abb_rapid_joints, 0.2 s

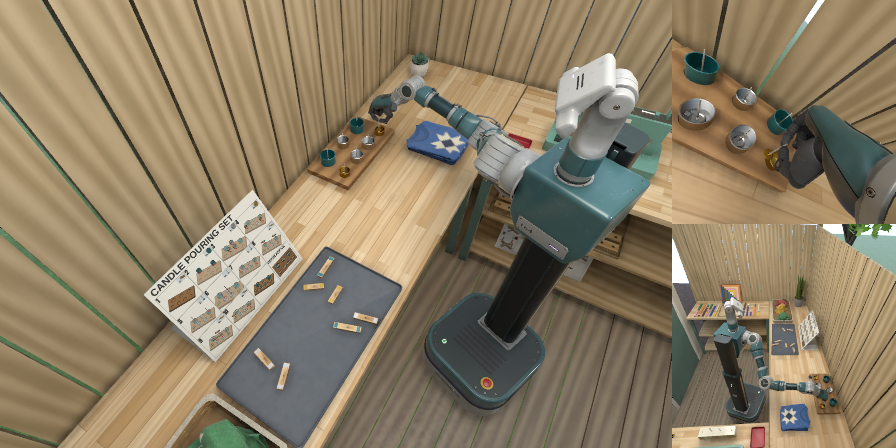R joints -52 28 93 74 60 -58 -13, -85 -776 114, 4 -9 -99, 32 -94 10, 0, tips 17 37 106, 19 52 108, 7 43 72, -10 41 63, -21 39 57. Torso joints 697. Base. Camera 808 206 1187, -33 -51 -79, -79 61 -6
MoveAbsJ [-51.6,28.2,92.9,74.1,60.3,-57.8,-12.7], vmax, fine, tool0;
g_MoveTo 0.0;
Set_thumb [17.1,36.9,106.2];
Set_index [19.1,51.6,107.9];
Set_middle [6.7,43.4,71.5];
Set_ring [-10.0,40.8,63.1];
Set_little [-21.5,39.1,57.4];
Set_torso [696.6];
Set_base [0.0,0.0,0.0];

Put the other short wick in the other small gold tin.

MoveAbsJ [-51.9,32.3,94.7,62.5,64.3,-55.2,-21.5], vmax, fine, tool0;
Set_thumb [17.2,38.1,105.7];
Set_index [19.2,50.8,107.5];
Set_middle [6.6,43.3,72.1];
Set_ring [-10.0,41.0,62.9];
Set_little [-21.2,39.1,57.3];
